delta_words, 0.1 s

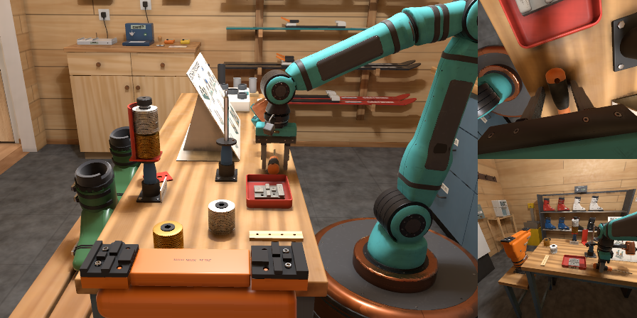R 106 473 1133, 0 100 0, -100 0 8, 50. Camera 1292, 0 37 93, 100 -1 0

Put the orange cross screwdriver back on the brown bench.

R up 1 tipaway 0
